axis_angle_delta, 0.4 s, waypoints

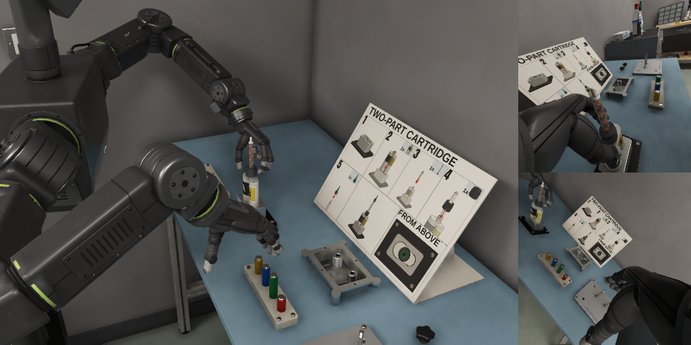R 371 -343 284, 0 0 -100, 91 42 0, 81, tips 13 -10 103, 18 89 104, 3 90 105, -11 90 102, -24 88 86. L 443 158 147, -22 -39 -89, -88 47 1, 42, tips 13 -12 104, 20 -66 105, 6 -67 105, -8 -34 55, -18 -32 50. Camera 329 -943 772, 11 86 -50, 99 -12 0

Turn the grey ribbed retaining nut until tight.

right position: 0.0 0.0 0.0; thumb: 0.0 0.0 0.0
left position: -0.1 0.0 0.0; rotation: -0.01 -0.01 1.00 29.3; gripper: 4.2; thumb: 0.0 0.0 0.0; middle: 0.0 0.0 0.0; ring: 0.0 0.0 0.0; little: 0.0 0.0 0.0
